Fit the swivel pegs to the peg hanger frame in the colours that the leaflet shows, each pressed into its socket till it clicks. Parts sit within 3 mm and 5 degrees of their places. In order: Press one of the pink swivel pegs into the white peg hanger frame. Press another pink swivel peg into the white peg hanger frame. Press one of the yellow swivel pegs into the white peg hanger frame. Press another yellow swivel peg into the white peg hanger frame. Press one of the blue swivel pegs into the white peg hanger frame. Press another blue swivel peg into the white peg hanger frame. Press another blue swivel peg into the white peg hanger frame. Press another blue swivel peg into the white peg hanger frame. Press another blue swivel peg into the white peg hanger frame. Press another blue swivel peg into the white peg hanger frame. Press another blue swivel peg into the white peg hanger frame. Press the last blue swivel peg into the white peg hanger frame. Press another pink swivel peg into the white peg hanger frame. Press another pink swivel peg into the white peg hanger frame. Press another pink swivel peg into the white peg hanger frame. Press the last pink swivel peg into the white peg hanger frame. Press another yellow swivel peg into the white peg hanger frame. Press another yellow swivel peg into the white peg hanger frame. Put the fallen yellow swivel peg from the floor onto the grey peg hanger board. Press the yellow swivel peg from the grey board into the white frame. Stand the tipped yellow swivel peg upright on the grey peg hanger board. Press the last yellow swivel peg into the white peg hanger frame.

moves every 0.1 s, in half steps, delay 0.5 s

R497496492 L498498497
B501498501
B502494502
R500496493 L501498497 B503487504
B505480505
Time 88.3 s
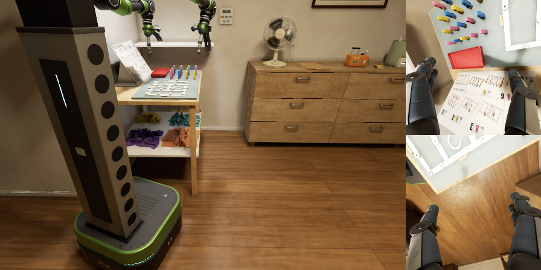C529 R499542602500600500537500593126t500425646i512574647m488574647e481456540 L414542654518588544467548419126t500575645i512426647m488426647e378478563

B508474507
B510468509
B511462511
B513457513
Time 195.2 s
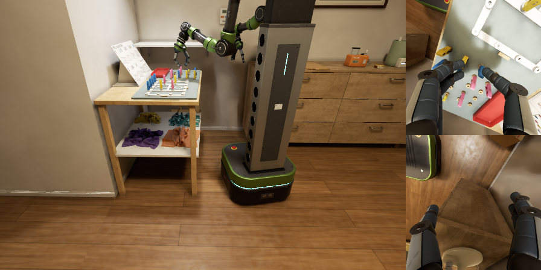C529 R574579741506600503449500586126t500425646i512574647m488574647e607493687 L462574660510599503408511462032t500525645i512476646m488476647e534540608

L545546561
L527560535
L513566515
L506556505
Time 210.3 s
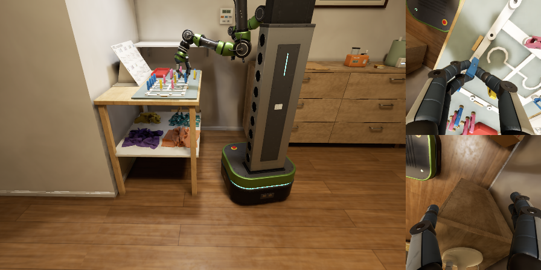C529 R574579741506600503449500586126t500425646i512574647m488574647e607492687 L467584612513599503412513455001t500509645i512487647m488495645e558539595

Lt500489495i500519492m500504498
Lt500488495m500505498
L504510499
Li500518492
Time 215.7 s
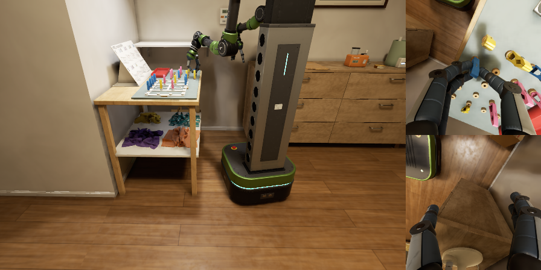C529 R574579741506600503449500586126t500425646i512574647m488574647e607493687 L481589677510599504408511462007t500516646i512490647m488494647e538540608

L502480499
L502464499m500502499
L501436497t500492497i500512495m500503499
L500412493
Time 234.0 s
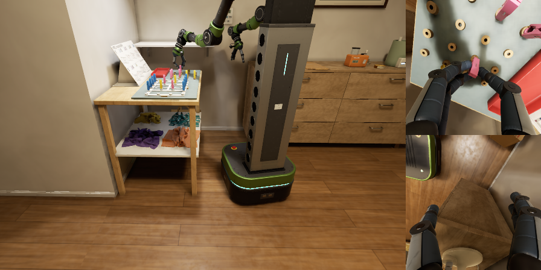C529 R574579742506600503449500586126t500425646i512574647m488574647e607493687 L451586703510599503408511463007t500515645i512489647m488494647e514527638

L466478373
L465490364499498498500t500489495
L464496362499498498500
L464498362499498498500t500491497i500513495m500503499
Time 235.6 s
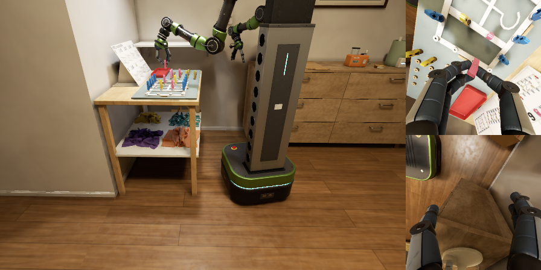C529 R574579741506600503449500586126t500425646i512574647m488574647e607493687 L431566633512599503409512459001t500511644i512489647m488497645e518536610

L462498361
L464498360498496501500t500492497
L464498360t500493498m500501500
L465504364497496499500t500492497i500513494m500502499
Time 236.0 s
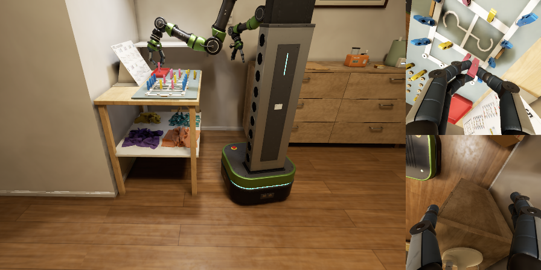C529 R574579741506600503449500586126t500425646i512574647m488574647e607493687 L424567608513599503410513458001t500511644i512489647m488497645e514536603

L467522377t500493497i500512495m500501500
L475546396t500492496i500513494m500502499
L483566429t500491496i500514494m500503499
L492576457t500489495i500515493m500504498
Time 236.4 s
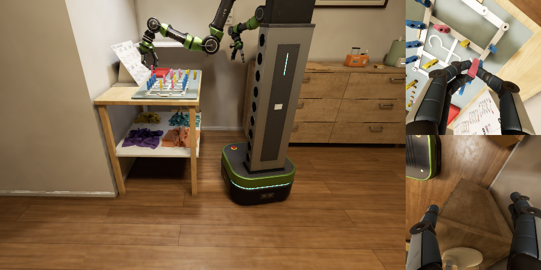C529 R574579741506600503449500586126t500425646i512574647m488574647e607493687 L418567588513599503411513457001t500511644i512489647m488497645e510535598

L498566480m500505498
L502550492i500516493
L502528496t500491496i500514494m500502499
Lt500493498i500513495m500501500
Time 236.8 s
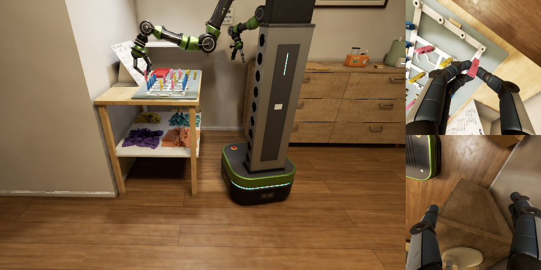C529 R574579741506600503449500586126t500425646i512574647m488574647e607493687 L413571568514599503411513456001t500511644i512489647m488496645e504532592

hold
Lm500501500
Lt500492497
hold
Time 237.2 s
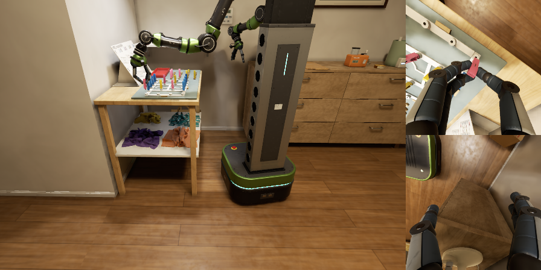C529 R574579741506600503449500586126t500425646i512574647m488574647e607492687 L412582565513599502411513456001t500511644i512489647m488497645e504532590

hold
L503508501498500501500
L504518502497500502500
L504524502
L504524502
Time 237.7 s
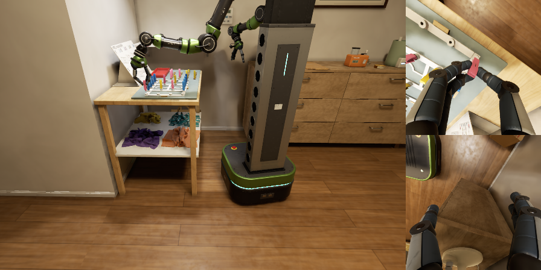C529 R574579741506600503449500586126t500425646i512574647m488574647e607492687 L412583564513599502411513456002t500512645i512489647m488497645e505532590

L504526499
L504530499
L504526499t500491496i500514494m500502499
Lt500490495i500515493m500503498
Lt500489495i500516492m500504498
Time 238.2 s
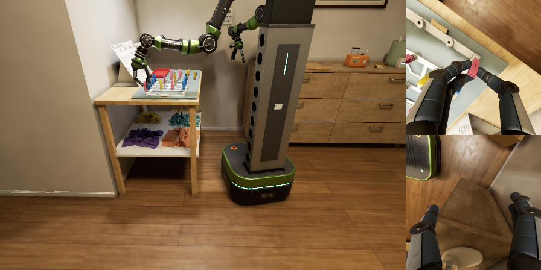C529 R574579741506600503449500586126t500425646i512574647m488574647e607492687 L412586565512599501411511456001t500512645i512489647m488497645e505532591

hold
Li500516493
hold
Lt500495498i500508497m500502499
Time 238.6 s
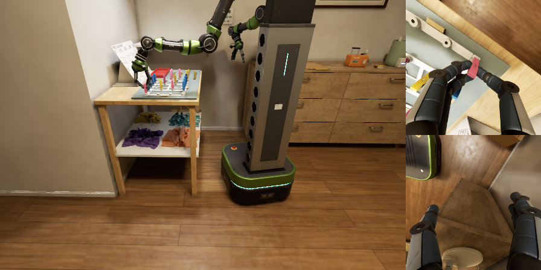C529 R575579741506600503449500586126t500425646i512574647m488574647e607492687 L412589565512599500411511455001t500511644i512489647m488497645e505532591

L504508499t500501500i500501500m500501500
L504504499t500502500i500499500m500498500
L504500499t500503500i500498500m500497500
L503488501t500503500i500497500m500495500
L503472501t500509501i500492500m500486501
L504450502t500511501i500489500m500483501
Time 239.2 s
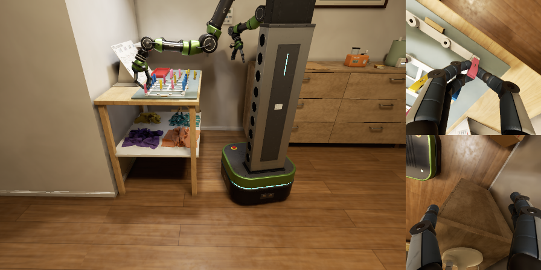C529 R574579741506600503449500586126t500425646i512574647m488574647e607492687 L412589565512599500411511455001t500511644i512488646m488497645e505532591

L505430507t500508501i500492500m500486501
L508426529t500504501m500491502
L514436563501502502500m500496501
L524456598
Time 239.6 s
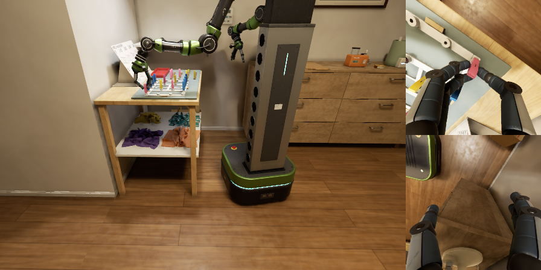C529 R574579741506600503449500586126t500425646i512574647m488574647e607492687 L412589565512599501411511455008t500515644i512486646m488493644e506532591

L529476623t500501500m500499500
L533488635502502499500
L533496643503504501500
L534498644
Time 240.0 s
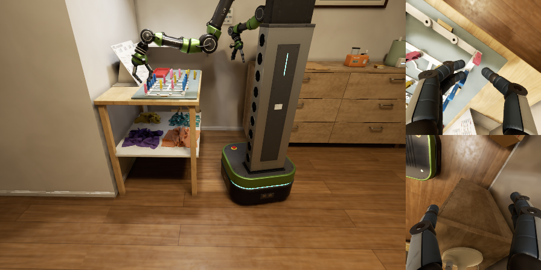C529 R574579741506600503449500586126t500425646i512574647m488574647e607493687 L413578568512599501411511456030t500524645i512477646m488478646e506532591

L534498644
L534498644503502501500
L534498644
L534498644503504501500
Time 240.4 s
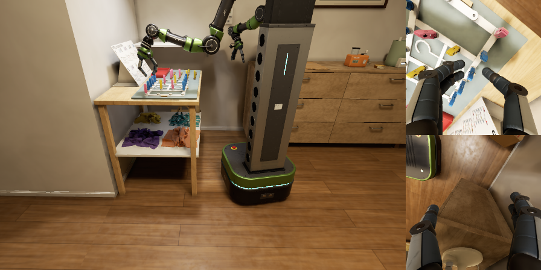C529 R574579741506600503449500586126t500425646i512574647m488574647e607492687 L417574588511599501410510457031t500525645i512477646m488476646e511535597

L534498644
L534498644504504499500
L532498645
L534498644
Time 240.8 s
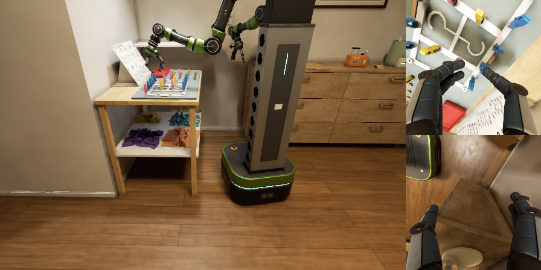C529 R574579741506600503449500586126t500425646i512574647m488574647e607493687 L422574612511599501410510458032t500525645i512477646m488476646e515536603

L535498646503502501500
L534498644
L533502643503504501500
L530514628
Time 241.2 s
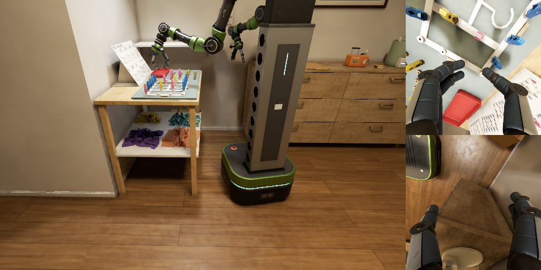C529 R574579741506600503449500586126t500425646i512574647m488574647e607493687 L427574636510599502409510460032t500525645i512477646m488476646e516536609

L525532604
L520550571
L512566538
L507564514
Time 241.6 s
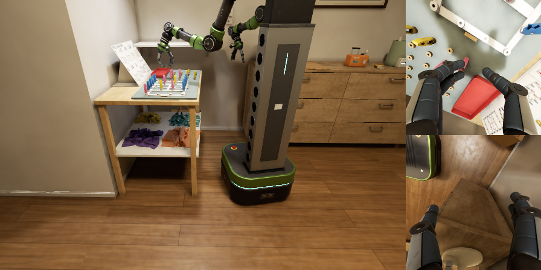C529 R574579741506600503449500586126t500425646i512574647m488574647e607493687 L432575660510599503408511461032t500525645i512477646m488476646e514534617

L504552502
L503534498
L502518499
L503508498
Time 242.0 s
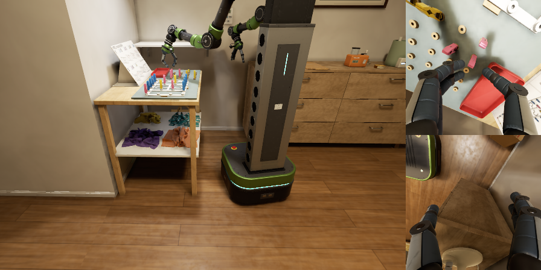C529 R574579742506600503449500586126t500425646i512574647m488574647e607493687 L436582677510599503408511462032t500525645i512477646m488476646e512531626

L502502499
hold
hold
hold
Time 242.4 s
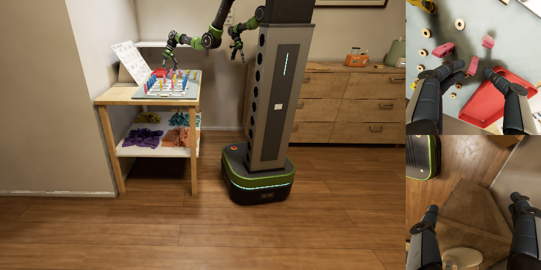C529 R574579741506600503449500586126t500425646i512574647m488574647e607493687 L436589678511599503408511462032t500525645i512477646m488476646e512531626

hold
L503496498t500496500i500503500m500504500
L503494498t500495500i500504500m500505500
Lt500495500
Lt500495500i500504500m500505500
Lt500495500i500504500m500505500
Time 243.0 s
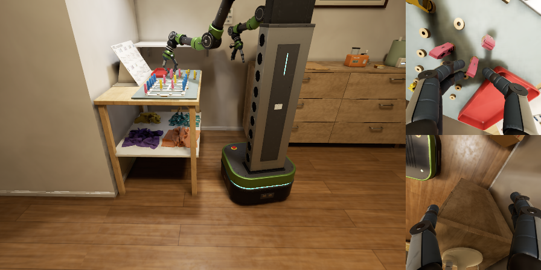C529 R574579741506600503449500586126t500425646i512574647m488574647e607493687 L436590678510599504408511462032t500525645i512477646m488476646e512531626

Lt500495500i500504500m500505500
Lt500495500i500504500m500505500
Lt500495500i500504500m500505500
L502494499t500495500i500504500m500505500
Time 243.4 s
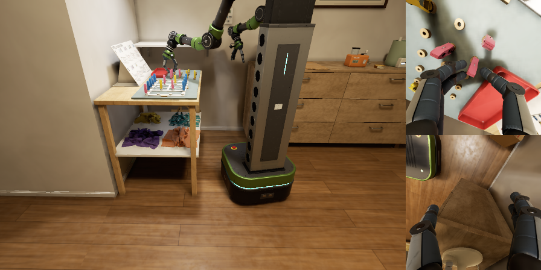C529 R574579741506600503449500586126t500425646i512574647m488574647e607493687 L436589678510599504408511462023t500520645i512480646m488481646e512531626

L502490499t500495500i500504500m500505500
L502478499t500501500i500499500m500505500
L502462499t500501500m500505500
L501432497t500496498i500503499m500502499
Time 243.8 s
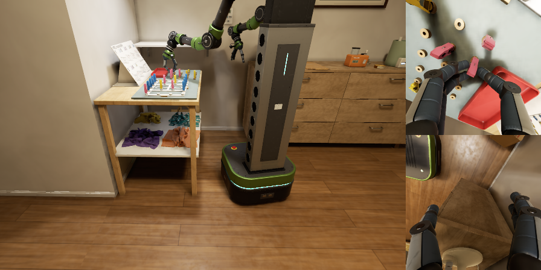C529 R574579741506600503449500586126t500425646i512574647m488574647e607493687 L436589678510599504408511462010t500513645i512485646m488487647e513531626

L497404492t500490496i500508498m500504497
L486394476t500485494i500511496m500507496
L473400453499498498500t500489495m500506497
L451428425499496498500t500489495i500512495
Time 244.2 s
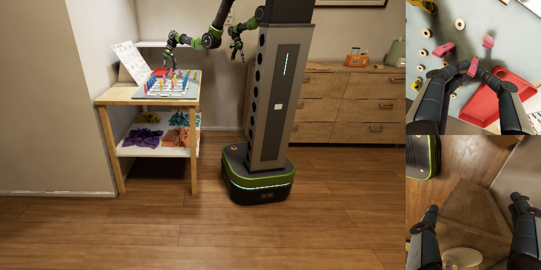C529 R574579741506600503449500586126t500425646i512574647m488574647e607493687 L436588678510599504408511462006t500512646i512485647m488492647e512531626

L435456402498494497500t500489495i500514495m500506498
L424482387498492497500t500492497i500511496m500503499
L421496382498492497500
L427520390496492498500
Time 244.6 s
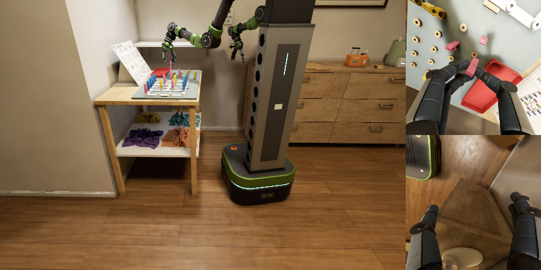C529 R574579742506600503449500586126t500425646i512574647m488574647e607493687 L434571675510599504408511462000t500508644i512486647m488495645e511531626

L438542407
L459566433497496499500t500491496i500512496
L476578458t500490495i500513495m500504498
L491568480t500488494i500514494m500505497
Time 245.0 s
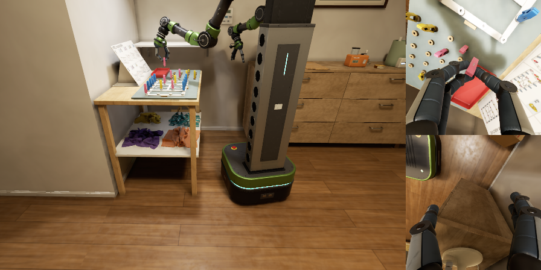C529 R574579741506600503449500586126t500425646i512574647m488574647e607493687 L424566661512599503410512459000t500508645i512486647m488496645e506530623

L499550491i500515494m500506497
L502528496
Lt500493497i500512496m500502500
hold
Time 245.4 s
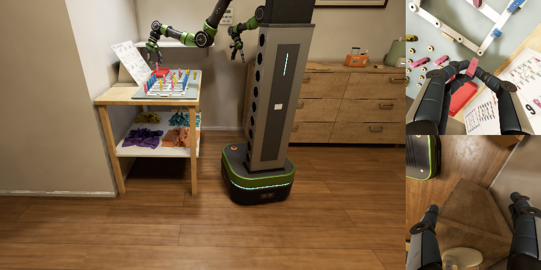C529 R574579741506600503449500586126t500425646i512574647m488574647e607493687 L414574646513599502411513456000t500508645i512486647m488496645e501528618

Li500512495
Lm500502499
hold
hold
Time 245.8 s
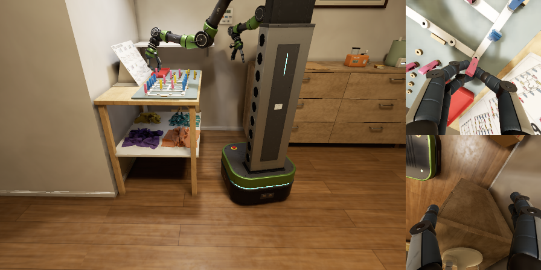C529 R574579742506600503449500586126t500425646i512574647m488574647e607493687 L413583645513599502411513456000t500508644i512486647m488496645e501529617

hold
L502496499
hold
hold
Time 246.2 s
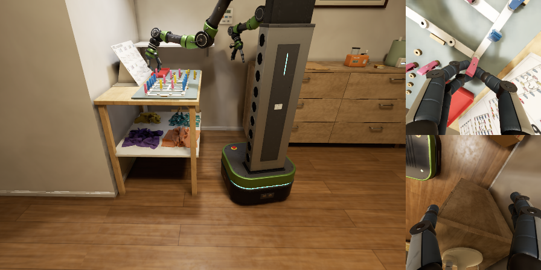C529 R574579741506600503449500586126t500425646i512574647m488574647e607493687 L413583645513599502411512456000t500508645i512486647m488496645e501529617

L501506497502502499500
L498516497503506498500
L499522496
L501524497503504498500
L502526499
L503528498
L503524498500500500500t500492497i500513495
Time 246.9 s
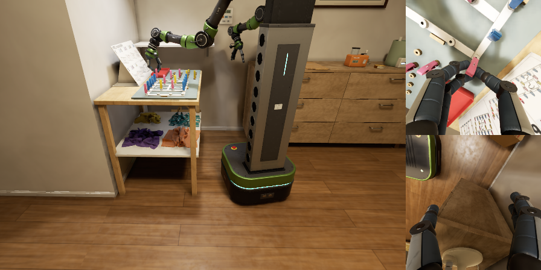C529 R574579741506600503449500586126t500425646i512574647m488574647e607493687 L413583645513599502411513456000t500508645i512486647m488496645e501529617

Lt500490496i500514495m500503499
Lt500489495i500515494m500504498
Lt500489495i500516494m500505498
hold
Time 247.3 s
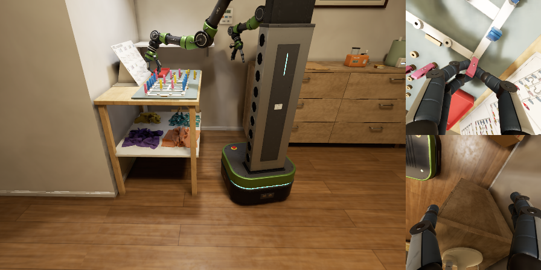C529 R574579741506600503449500586126t500425646i512574647m488574647e607493687 L412587645514599504410515459000t500508644i512486646m488496645e500528617

Li500516493m500504498
L504508499t500495498i500508497m500502499
L504504499t500500501i500501500m500499500
L504500499t500502500i500499500m500498500
L504496499t500503500i500498500m500497500
L504486499t500504499i500497500m500496500
L504472499t500510500i500492500m500488501
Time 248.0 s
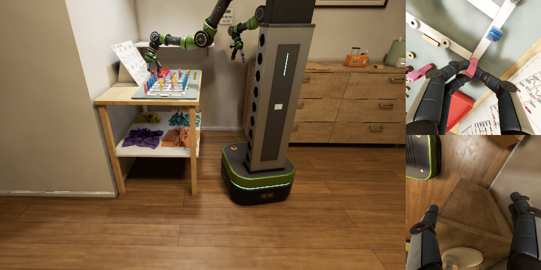C529 R574579741506600503449500586126t500425646i512574647m488574647e607492687 L412588644514599503410515458000t500507644i512486646m488496645e500528617

L504452499t500513501i500488500m500484501
L508432502t500511501i500493500m500486501
L523428516t500507501i500499500m500491501
L549436539501502502500
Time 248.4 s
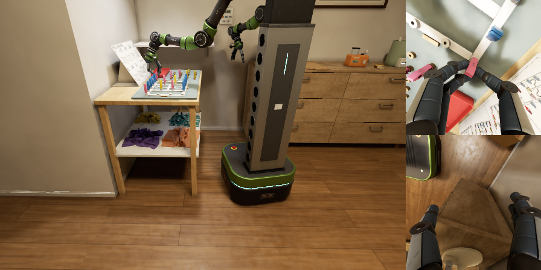C529 R574579741506600503449500586126t500425646i512574647m488574647e607493687 L412588645515599503410515458005t500511644i512483646m488493645e500528617

L576456562
L596474580499504503500
L609486588499504503500
L612494593501504504500
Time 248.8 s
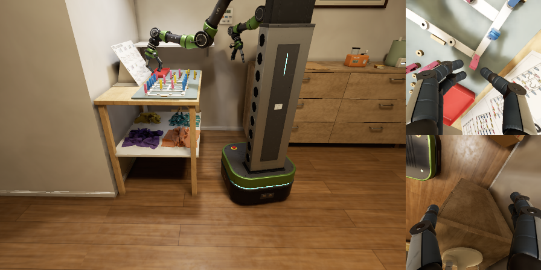C529 R574579741506600503449500586126t500425646i512574647m488574647e607493687 L413579645514599503410514459030t500523645i512474646m488478646e501529617

L611498591
L610504589502502503500
L596516580
L578536563501502502500
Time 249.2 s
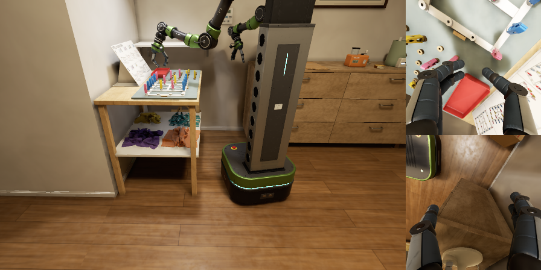C529 R574579741506600503449500586126t500425646i512574647m488574647e607493687 L425574655513599503409513460031t500525645i512476646m488477646e507531619

L553554541
L529566521
L515564507502502499500
L506550501
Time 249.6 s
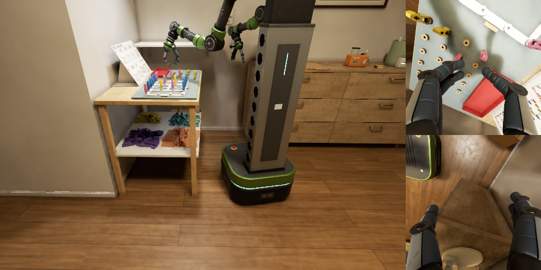C529 R574579741506600503449500586126t500425646i512574647m488574647e607493687 L445574672510599503408511461031t500525645i512476646m488476646e519535621

L503532498
L503518498
hold
L502502499
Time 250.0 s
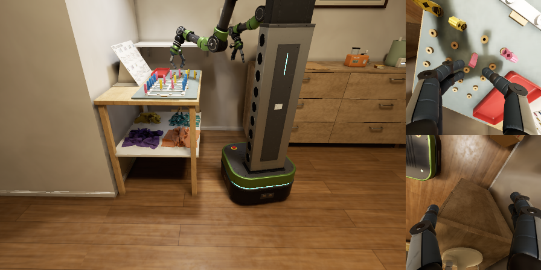C529 R574579742506600503449500586126t500425646i512574647m488574647e607493687 L451583678510599503408510462031t500525645i512476646m488476646e522535621

hold
hold
Lt500496500i500503500m500503500
Lt500495500i500504500m500504500
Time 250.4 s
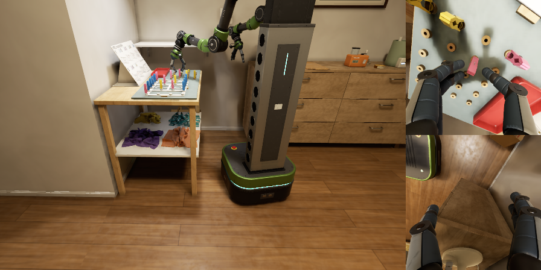C529 R574579741506600503449500586126t500425646i512574647m488574647e607493687 L451589678510599504408511463031t500525645i512476646m488476646e523536620

Li500504500m500504500
L504498499t500495500i500504500m500504500
Lt500495500i500504500m500504500
Lt500495500i500504500m500504500
Lt500495500i500504500m500504500
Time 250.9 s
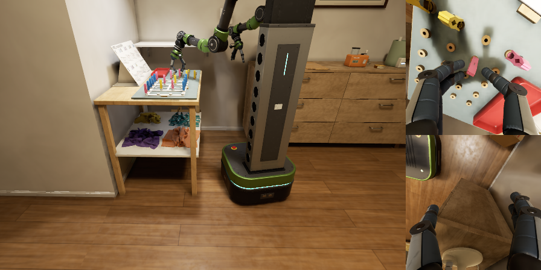C529 R574579741506600503449500586126t500425646i512574647m488574647e607493687 L451589678510599504408511463028t500523645i512477646m488478646e522536620

Lt500495500i500504500m500504500
Lt500495500i500504500m500504500
Lt500495500i500504500m500504500
Lt500501500i500499500m500504500
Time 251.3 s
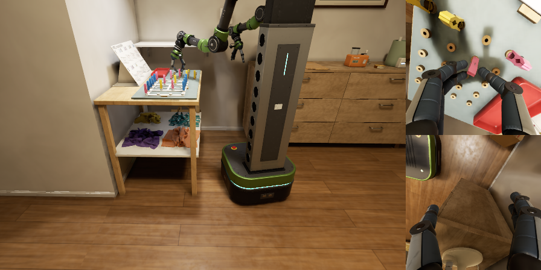C529 R574579741506600503449500586126t500425646i512574647m488574647e607493687 L451589678510599504408511463016t500516645i512483646m488483646e523536620

Lt500501500m500504500
Lm500504501
Lm500504500
Lm500505500
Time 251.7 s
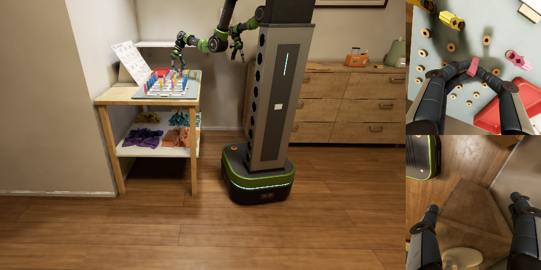C529 R574579741506600503449500586126t500425646i512574647m488574647e607493687 L451589678510599504408511463007t500511646i512486647m488488646e523536620

Lt500494498i500504499m500503498
L502496499t500488495i500509497m500506496
L502494499t500499500i500500501m500501500
L502490499t500497499i500505499m500503500
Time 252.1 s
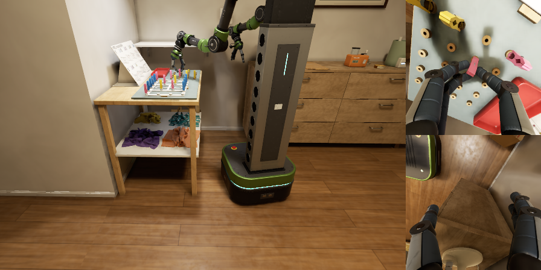C529 R574579741506600503449500586126t500425646i512574647m488574647e607493687 L451589678510599504408511463007t500512646i512485647m488491647e523536620

L502480499t500492496i500510496m500507498
L502464499t500487493i500513494m500510495
L502434496i500512495m500508496
L504408492i500513495m500506497
